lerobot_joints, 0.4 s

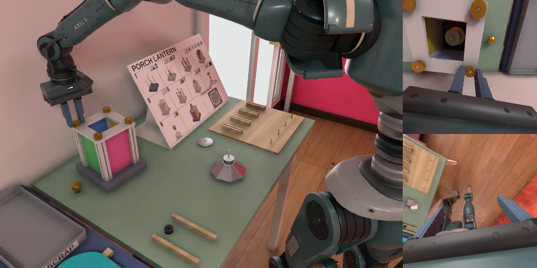R joints 92 52 -62 120 -73 115 -109, 357 -215 416, 0 0 -100, 0 -100 0, 110. L joints -66 127 -36 49 -161 -56 -35, 314 728 174, 1 0 -100, -58 81 0, 21. Torso joints 487. Base. Camera -458 493 614, 82 -12 -55, -15 -99 0
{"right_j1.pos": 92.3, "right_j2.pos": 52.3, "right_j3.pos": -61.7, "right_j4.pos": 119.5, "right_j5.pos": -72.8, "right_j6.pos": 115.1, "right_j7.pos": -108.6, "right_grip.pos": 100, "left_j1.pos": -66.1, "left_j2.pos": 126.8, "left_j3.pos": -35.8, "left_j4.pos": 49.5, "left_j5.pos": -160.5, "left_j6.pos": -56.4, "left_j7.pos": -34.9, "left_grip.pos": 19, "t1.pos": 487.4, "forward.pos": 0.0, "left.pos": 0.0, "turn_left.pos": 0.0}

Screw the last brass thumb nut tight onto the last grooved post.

{"right_j1.pos": 92.2, "right_j2.pos": 52.4, "right_j3.pos": -61.7, "right_j4.pos": 119.6, "right_j5.pos": -72.8, "right_j6.pos": 115.0, "right_j7.pos": -108.6, "right_grip.pos": 100, "left_j1.pos": -66.3, "left_j2.pos": 127.0, "left_j3.pos": -36.2, "left_j4.pos": 49.6, "left_j5.pos": -160.0, "left_j6.pos": -56.5, "left_j7.pos": -42.7, "left_grip.pos": 11, "t1.pos": 487.9, "forward.pos": 0.0, "left.pos": 0.0, "turn_left.pos": 0.0}
